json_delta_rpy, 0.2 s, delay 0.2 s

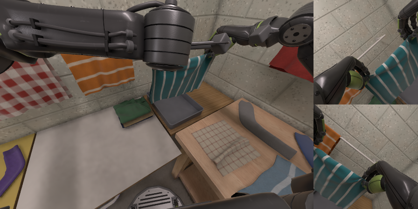R 504 -280 433, 47 19 -86, 80 32 51, 0, tips 16 43 123, 21 58 125, 4 55 126, -12 55 120, -27 52 109. L 452 -73 430, 51 -2 -86, -86 3 -51, 0, tips 15 -43 122, 22 -56 125, 4 -55 124, -13 -52 121, -28 -54 110. Base. Head -8 45. Camera 102 -14 588, 70 -10 -71, -14 -99 0

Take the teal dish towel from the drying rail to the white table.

{"right": {"position": {"x": -4.7, "y": 13.9, "z": -16.4}, "rotation": {"roll": -0.4, "pitch": 1.4, "yaw": 0.1}}, "left": {"position": {"x": -3.1, "y": 13.8, "z": -15.9}, "rotation": {"roll": 0.1, "pitch": 1.1, "yaw": -0.4}}}
